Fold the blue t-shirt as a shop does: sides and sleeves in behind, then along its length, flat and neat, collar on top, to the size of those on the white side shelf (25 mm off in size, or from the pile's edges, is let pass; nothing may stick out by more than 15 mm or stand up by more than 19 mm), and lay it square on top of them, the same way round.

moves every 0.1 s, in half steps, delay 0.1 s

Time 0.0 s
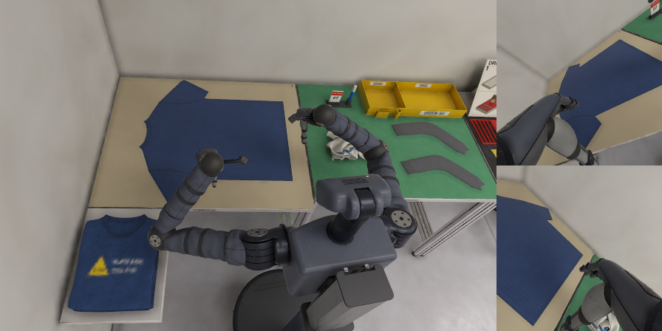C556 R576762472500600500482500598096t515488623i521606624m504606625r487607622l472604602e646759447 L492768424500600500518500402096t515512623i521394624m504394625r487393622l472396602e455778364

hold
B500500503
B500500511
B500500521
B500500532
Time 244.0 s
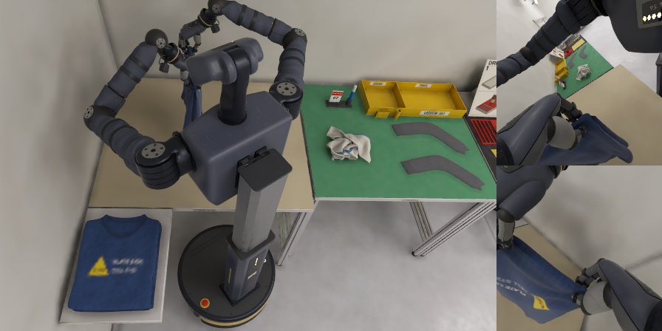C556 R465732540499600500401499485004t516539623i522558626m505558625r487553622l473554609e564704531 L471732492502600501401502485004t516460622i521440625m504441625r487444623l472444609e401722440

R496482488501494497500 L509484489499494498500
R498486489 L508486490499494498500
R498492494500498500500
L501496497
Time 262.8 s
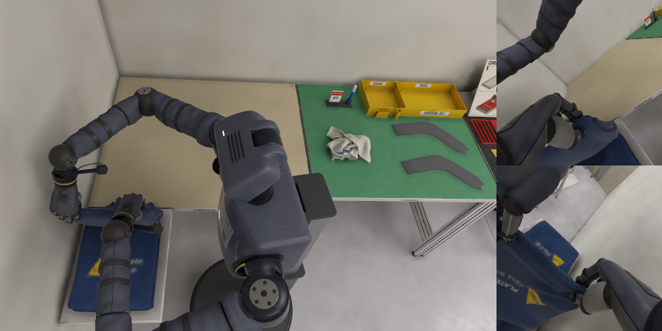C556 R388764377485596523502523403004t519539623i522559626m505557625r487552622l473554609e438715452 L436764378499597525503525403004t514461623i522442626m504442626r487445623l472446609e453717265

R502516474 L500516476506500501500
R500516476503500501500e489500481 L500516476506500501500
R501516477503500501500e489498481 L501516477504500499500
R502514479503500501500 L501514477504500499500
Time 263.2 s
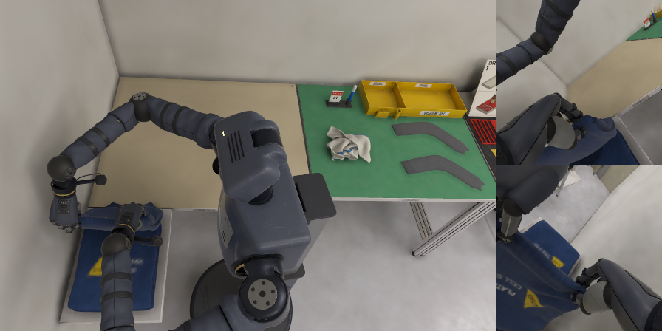C556 R388768371486596525502526403004t519539623i522558626m505557625r487552622l473554609e435716448 L436768373499596528503528404004t514461623i522442626m504442626r487445623l472446609e456721260

R502514479504500499500 L502514479
R501514480 L501514480503500501500
R501514480503500501500 L501516480504500499500
R500514483503500501500 L501514480504500499500
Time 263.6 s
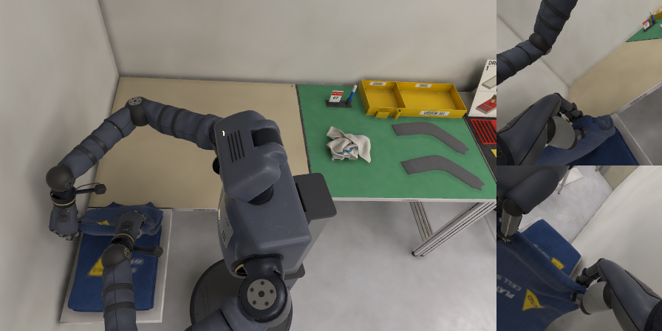C556 R388771367486595528502528404004t519539623i522558626m505557625r487552622l473554609e433716443 L437771368499595531503531405004t514461623i522442626m504442626r487445623l472446609e460725255

R500512483503500501500 L500514483503500501500
R501512484503500501500 L501512484503500501500
R501512484 L501512487503500501500
R503512486503500501500 L501510487503500501500
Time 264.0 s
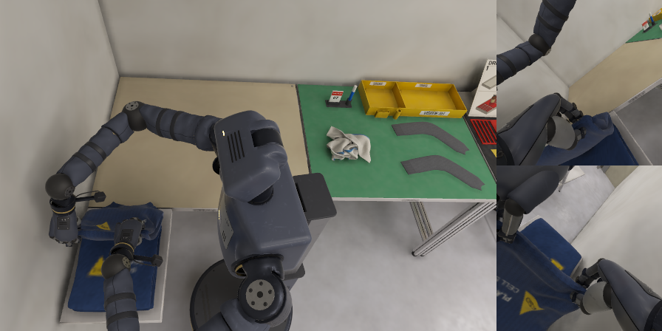C556 R388774363486594530502531405004t519539623i522558626m505557625r487552622l473554609e431718439 L437774364499594534503534406004t514461623i522442626m504442626r487445623l472446609e464728252

R501510487 L500510486503500501500
R499508488 L501510487503500501500
R501506494
R502502499
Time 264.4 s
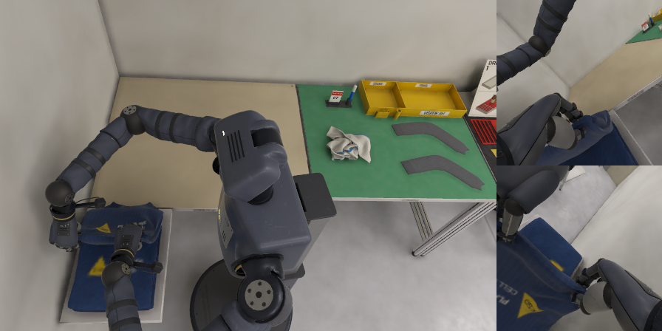C556 R388777360485594531502532405004t519539624i522558626m505557625r487552622l473554609e430719436 L437777361499593536502536407004t514461623i522442626m504442626r487445623l472446609e466731249

L501500502
hold
hold
hold
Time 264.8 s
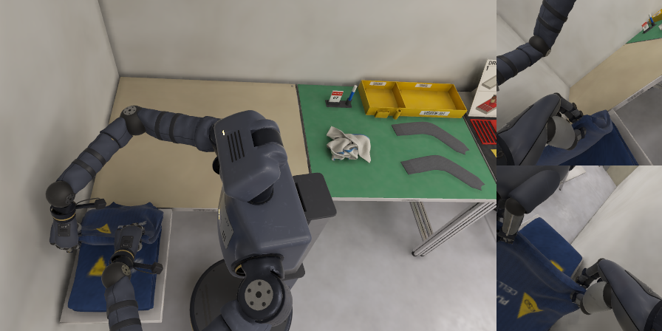C556 R388777360485594531502532405004t519539624i522558626m505557625r487552622l473554609e430719436 L437777361499593536502536407004t514461623i522442626m504442626r487445623l472446609e467731249

hold
R500502500 L500502500
R500512500e499508498 L500512500e497508499
R500528500e499526498 L500528500e497524499
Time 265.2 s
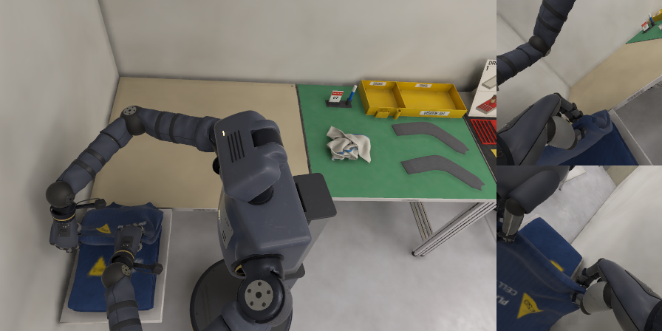C556 R388777360485594531502532405004t519539624i522558626m505557625r487552622l473554609e430719436 L437777361499593536502536407004t514461623i522442626m504442626r487445623l472446609e467731249

R500542500e499540498 L500542500e500540500
R500550500e501546497 L500550500e503546501
R500544500e499540498 L500544500e502542499
R500538500e499538498 L502540499e500540500
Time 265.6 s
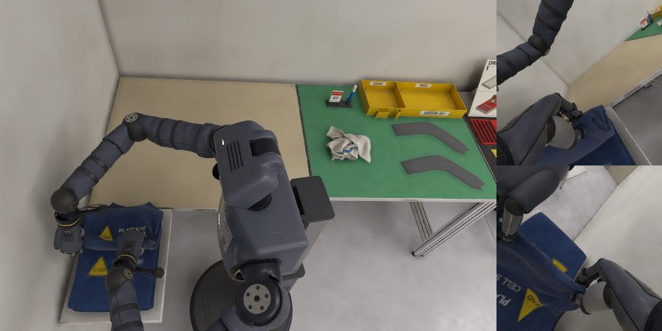C556 R388787360486594531502532405004t519539624i522558626m505557625r487552622l473554609e430727436 L437787361499593536502536407004t514461623i522442626m504441626r487445623l472446609e467739250

R500536500e499540498 L502536499m500507497e502538499
R503530501e500534500 L500530500e499532498
R502514499e498520501 L500514500e496520498
R500502500e499510498
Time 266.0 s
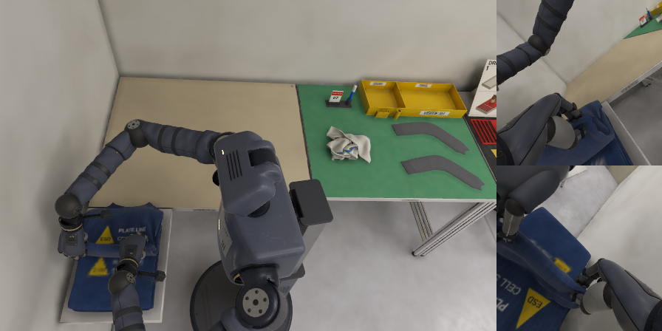C556 R388794360485594531502532405004t519539624i522558626m505557625r487552622l473554609e430735436 L437794361499593536502536407004t514461623i522442626m504442626r487445623l472446609e467747249

Re499500498
hold
hold
hold
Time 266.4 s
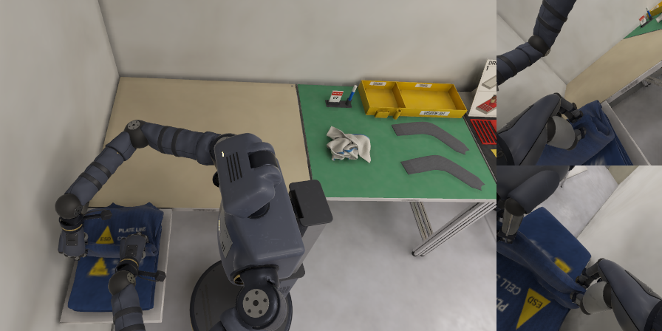C556 R388794360485594531502532405004t519539624i522558626m505557625r487552622l473554609e430736436 L437794361499593536502536407004t514461623i522442626m504442626r487445623l472446609e466748249

hold
R499502496503498501500 L501502494
R500504490 L501504487502500499500
R501504484 L501506484
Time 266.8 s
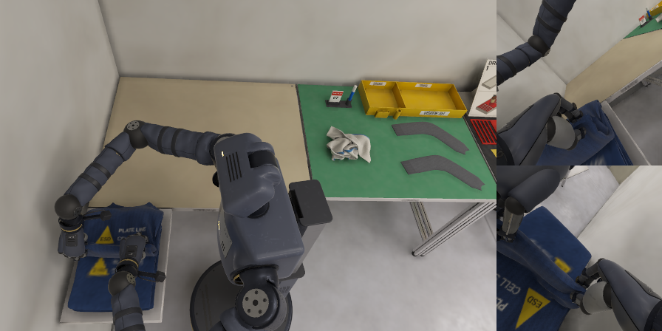C556 R388795359485594532503533406004t519539624i522558626m505557625r487552622l473554609e430736436 L437795360499593536502536407004t514461623i522442626m504442626r487445623l472446609e467748249

R501506480 L500506483
R501508480503500501500 L500506483503500501500
R501508480 L499508481
R501506480 L501508480503500501500
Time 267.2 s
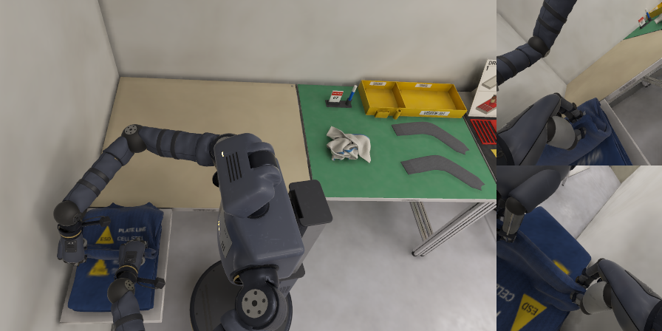C556 R388796355485593533503534406004t519539624i522558626m505557625r487552622l473554609e429736432 L437796357499593537502537407004t514461623i522442626m504442626r487445623l472446609e470750246

R501508477503500501500 L501508477
R500510476 L501508477502500499500
R500510476503500501500 L502510474502500499500
R503510476 L501512473503500501500
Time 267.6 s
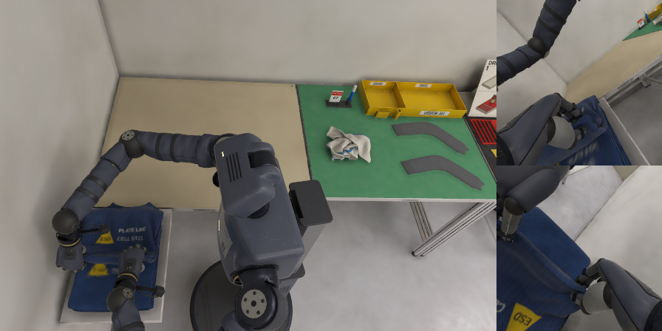C556 R388798350485593535502535407004t519539624i522558626m505557625r487552622l473554609e428737427 L437798352499592538502539408004t514461623i522442626m504442626r487445623l472446609e474752243

R502510474503500501500 L500510476503500501500
R502510474504500499500 L500510476502500499500
R502512474 L502512474502500499500
R499512474 L501512473503500501500
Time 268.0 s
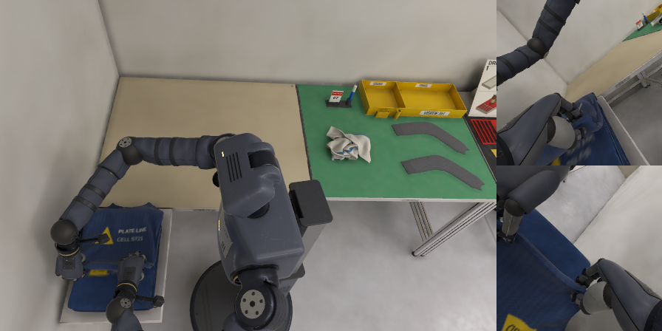C556 R388800345485592537503538407004t519539624i522558626m505557625r487552622l473554609e427738420 L437800346499592540502540408004t514461623i522442626m504442626r487445623l472446609e478754240

R499512474503500501500 L499512474503500501500e518502487
R502510474 L500512476
R502510474502500499500 L502512474
R500512476502500499500 L503512476502500499500
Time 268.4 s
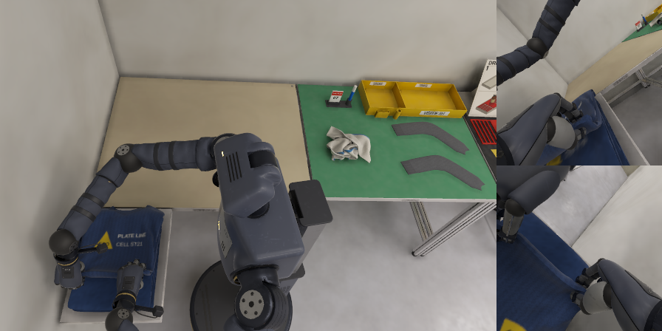C556 R389803339485591539502539408004t519539624i522558626m505557625r487552622l473554609e426739414 L437803340499591541502542409004t514461623i522442626m504442626r487445623l472446609e483755238

R501512477503500501500 L501512477
R501510477503500501500 L500512478
R500510478 L500512478503500501500
R501510480502500499500 L500510478
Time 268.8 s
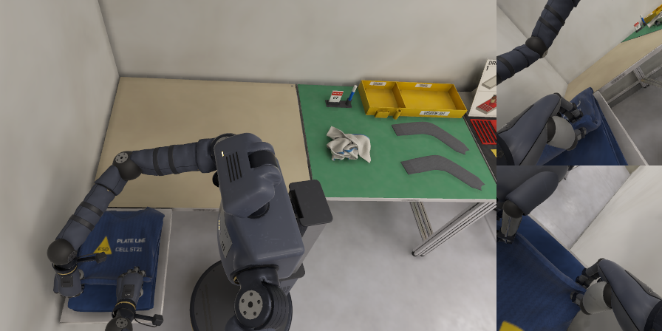C556 R389805334486590540503541409004t519539624i522558626m505557625r487552622l473554609e426741408 L437806335499591543503543410004t514461623i522442626m504442626r487445623l472446609e486757236

R502510482 L501510480
R502510482 L500510483
R501510484503500501500 L501508484
R500508486 L501508487
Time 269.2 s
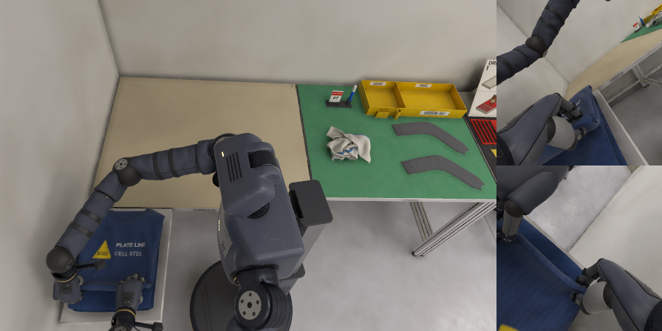C556 R389808330486590541503542409004t519539624i522558626m505557625r487552622l473554609e427742402 L437808331499590543502543410004t514461623i522442626m504442626r487445623l472446609e489758235

R499506488 L502508489502500499500
hold
R501500497 L501500497
hold
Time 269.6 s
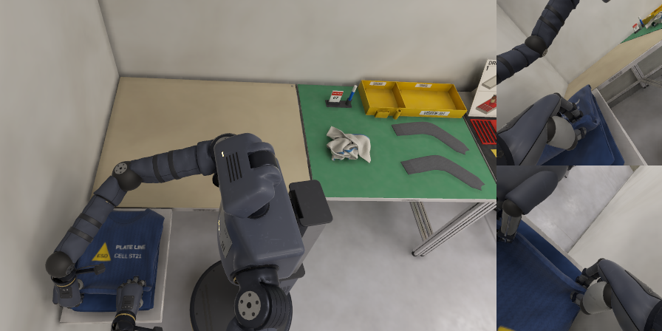C556 R389809328486590542503543410004t519539624i522558626m505557625r487552622l473554609e427742399 L438809329500590544503544410004t514461623i522442626m504442626r487445623l472446609e491759234

hold
hold
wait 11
R501500497 L499500496
R500500493 L499500491
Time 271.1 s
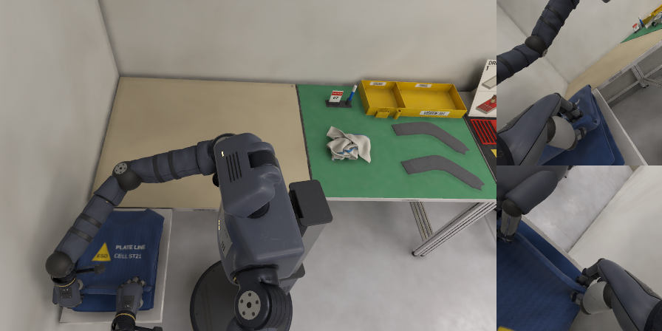C556 R389809328486590542503543410004t519539624i522558626m505557625r487552622l473554609e427742399 L438809329500590544503544410004t514461623i522442626m504442626r487445623l472446609e491759234

R499500488 L499500488501500502500
R501500487502502499500 L499502488
R501502487 L499502488
R499502488 L499502488
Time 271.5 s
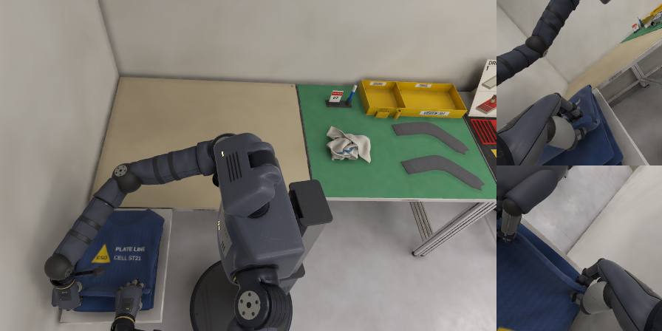C556 R389809326487590542502543410004t519539624i522558626m505557625r487552622l473554609e427742396 L437809327499590544502544410004t514461623i522442626m504442626r487445623l472446609e492759233

R499502488 L499504488
R498504487499500498500 L499504488
R501504487501500497500 L499504488
R499504488 L499504488501500502500
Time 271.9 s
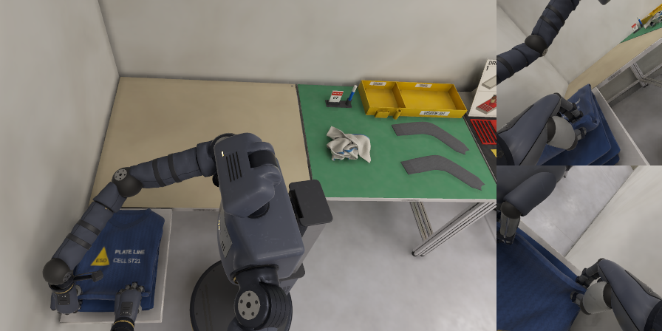C556 R388810323488590542502543410004t519539624i522558626m505557625r487552622l473554609e428743393 L437810325499590544502544410004t514461623i522442626m504442626r487445623l472446609e493759233

R499506488 L499506488
R500506490 L500506490
R500506493502502499500 L500506493502500499500e501498497
R500508493 L500508493
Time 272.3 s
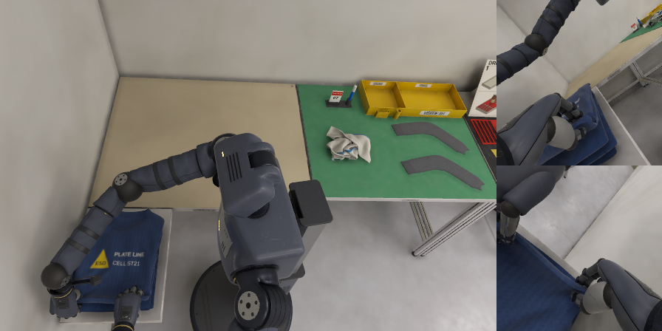C556 R388811321488590543502544410004t519539624i522558626m505557625r487552622l473554609e429743389 L437811322498589545502545411004t514461623i522442626m504442626r487445623l472446609e495759232

R500508493 L500510493
R501508494502500499500 L501510494501500502500
R501510497 L501510497503500501500
R501510497 L501510497
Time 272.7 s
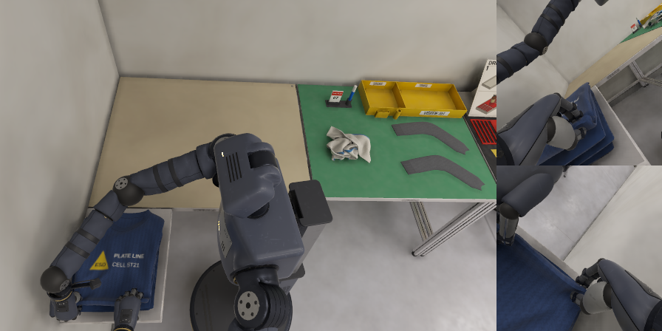C556 R388813320490589544502545411004t519539624i522558626m505557625r487552622l473554609e430744386 L437813321498589546502546411004t514461623i522442626m504442626r487445623l472446609e495760232

R501510497 L501508497
R501508497502500499500 L501508497
hold
hold
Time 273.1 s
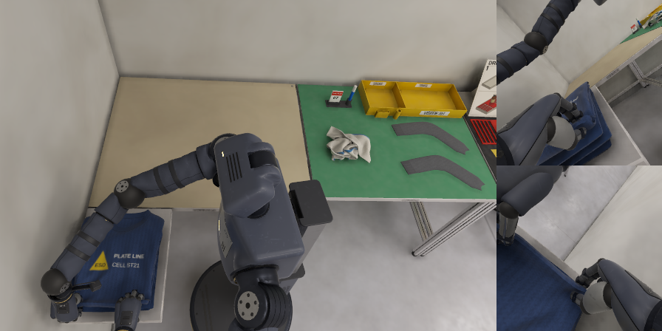C556 R388815319490589545502545411004t519539624i522558626m505557625r487552622l473554609e431745384 L437815320499588547502547412004t514461623i522442626m504442626r487445623l472446609e496761233

hold
hold
hold
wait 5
R499502498
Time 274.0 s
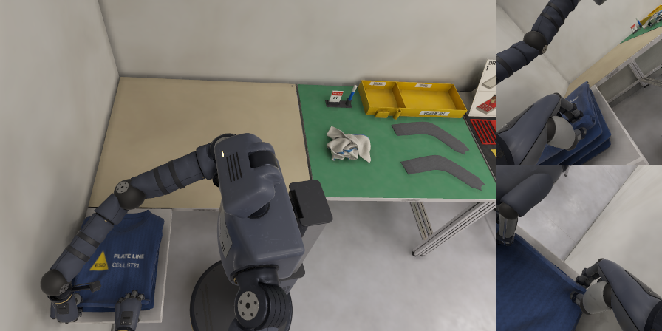C556 R388815319490589545502546411004t519539624i522558626m505557625r487552622l473554609e431745384 L437815320498588547502547412004t514461623i522442626m504442626r487445623l472446609e496761233

R501502497498500501500t498515494i499490496m500496498r500501500l499502500 L499502498494500499500t503485495i498510496m500505498r500501499l500498500
R501502497488500501500t497504498i499496498m499500499r500505500l499506500e493500522 L498502497487498499500t502496499i499504498m500501499r500497499l500494500
R499500498480500499500t497495501i499502500m499504500r501508500l501506500 L499500498480498499500t501505501i499498500m500497500r500494499l500493500
R499498498480500499500t497491501i500505500m500506500r501507499l500507500 L501498497480500499500t501509501i500495500m500494500r501492499l500491500
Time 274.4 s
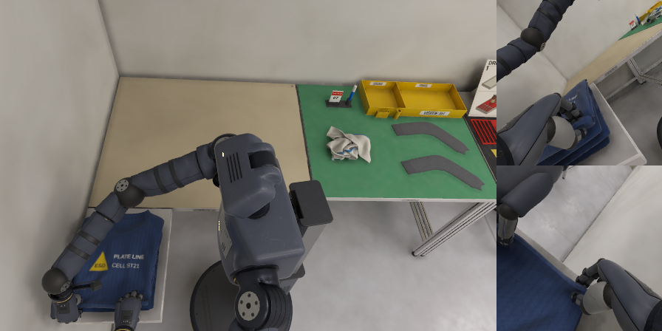C556 R388815318490591540502541409006t517538624i521559625m504558625r487555622l472557609e430745386 L437815319499591541503541409007t514463624i521441626m504441625r487443622l472442609e495759232

R499500496480500499500i500504500r500507500l500507500 L499498496482500498500t501506501i500497500m500497500r500495500
R500500493483500500500t498489500i500508500m500507500r500509500l500510500 L501498494483500500500t501510500i500492500m500492500r500492500l500492500
R501500494486500500500t498493500i500503500m500503500r500505500l500505500 L501498494486500500500t500504500i500495500m500495500r500497500l500496500
R499500496487500499500t499489499i500506500m500506500r500508500l500508500 L501498494488500501500t500507499i500490499m500490499r500493500l500492500
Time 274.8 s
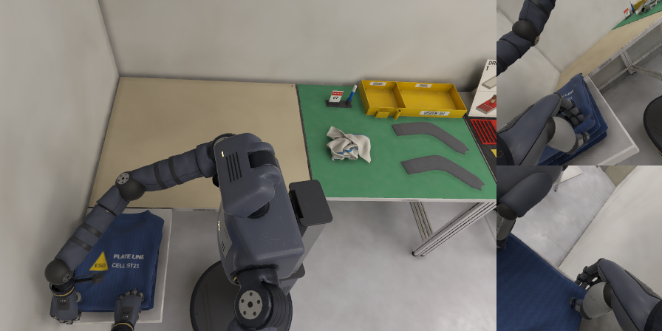C556 R388815317490596527502528404024t515527624i521566626m504566625r488565622l473568609e429747393 L437815318499596528503528404024t515473625i521434626m504434625r487434622l472433609e491754231

R499498496490500500500i500502500m500503500r500504500l500504500 L499500496490500500500t500502500i500497500m500497500r500497500l500496500
R501498494491500501500t500489499i500507500m500507500r500508500l500508500 L499500496490500500500t500506500i500495500m500495500r500492500l500492500
R501500494493500500500t500497500i500505500r500505500l500504500 L501500494493500500500
R499502496494500499500t501500501i500505500m500505500r500505500l500505500 L501500494494500499500t500505500i500497500m500497500r500495500l500495500
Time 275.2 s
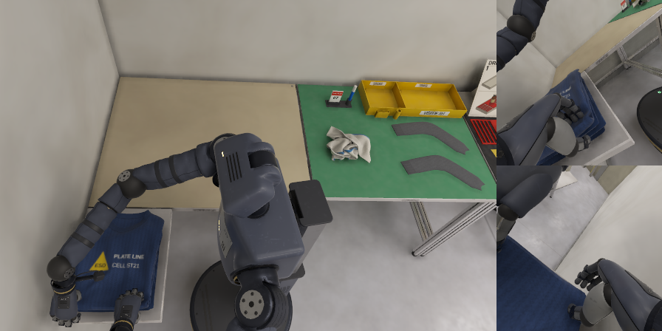C556 R388815315490598520502520402041t514516623i521572626m504572625r488573621l472575610e430749396 L437815317499598520503520402036t515478624i521427625m504427625r487428622l472425609e490752231

R501500497l500502500 L499498496i500498500m500498500e494490499
R501494497 L499494498e496490498
R499486498t500502500 L501488497
R501478497t500501500 L502478499
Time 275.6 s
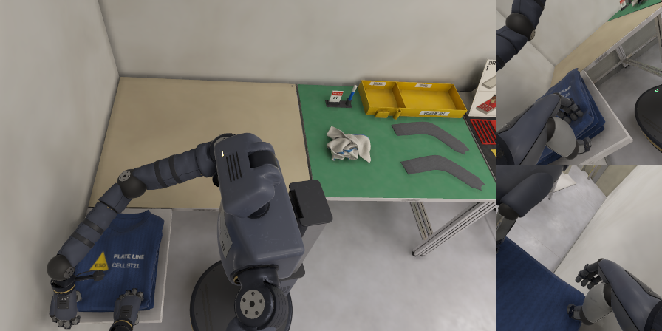C556 R388814315491598518502518402043t515517625i521575626m504575625r488576621l472578610e430749396 L437814316500598519503519402042t515482624i521425625m504425625r487424622l472422609e489750230

R502470499 L502470499
R501464502 L501464502500502500500
R501460504498502501500 L502460506498504501500
R502458506498504501500 L503458508
